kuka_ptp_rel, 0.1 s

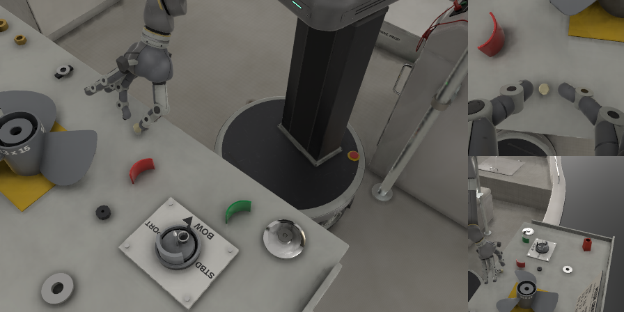R joints -22 38 -26 133 122 38 -63, 574 37 56, 51 19 -84, 34 -94 0, 32, tips 0 -29 176, 30 123 159, 0 26 178, -30 123 159. Torso joints 805. Camera 760 698 816, -33 -47 -82, -82 57 1

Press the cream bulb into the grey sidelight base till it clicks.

PTP_REL {A1 -0.07, A2 1.46, A3 0.02, A4 -0.51, A5 0.68, A6 0.98, A7 -0.75}
GRIP(23.7)
SET_thumb({thumb_x 0.0, thumb_y 5.2, thumb_z -1.1})
SET_index({index_x 0.0, index_y -2.0, index_z 0.4})
SET_middle({middle_x 0.0, middle_y -8.6, middle_z -2.2})
SET_ring({ring_x 0.0, ring_y -2.0, ring_z 0.4})
